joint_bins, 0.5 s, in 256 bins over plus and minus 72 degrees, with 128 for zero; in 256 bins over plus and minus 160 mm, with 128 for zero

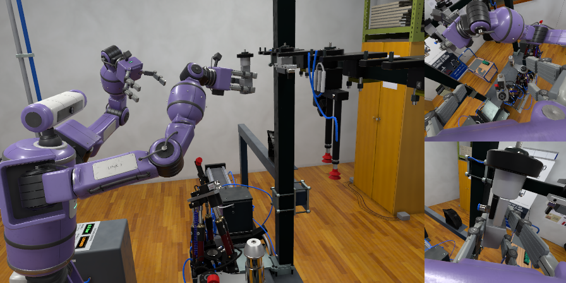R joints 104 20 -32 73 -151 69 37, 730 176 1557, 89 40 -21, 41 -91 1, 35. L joints 66 90 20 117 -63 92 12, 359 221 1554, 64 -54 -54, -72 -68 -17, 128. Torso joints 537. Camera 448 -1117 1718, 9 95 -29, 99 -12 -6

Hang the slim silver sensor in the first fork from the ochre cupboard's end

136 125 125 116 130 124 129 0 128 128 129 128 128 128 128 255 128
